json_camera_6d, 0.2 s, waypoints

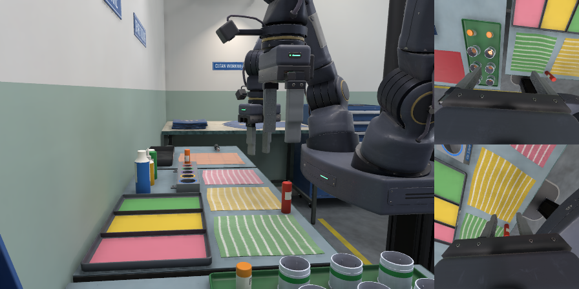R 111 13 857, -1 99 16, 80 -9 59, 42. L 99 -24 506, 0 99 16, -11 -16 98, 110. Base. Camera 291, 0 -99 -16
{"right": {"position": [0.111, 0.013, 0.857], "rotation": [-0.594, -0.134, 0.794, 0.805, -0.089, 0.587], "gripper": 0.042}, "left": {"position": [0.099, -0.024, 0.506], "rotation": [-0.994, 0.016, -0.106, -0.107, -0.161, 0.981], "gripper": 0.110}, "base": [0.000, 0.000, 0.000]}

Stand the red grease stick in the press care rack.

{"right": {"position": [0.131, 0.017, 0.828], "rotation": [-0.595, -0.131, 0.793, 0.804, -0.089, 0.588], "gripper": 0.045}, "left": {"position": [0.099, -0.024, 0.506], "rotation": [-0.994, 0.015, -0.106, -0.107, -0.161, 0.981], "gripper": 0.110}, "base": [0.000, 0.000, 0.000]}
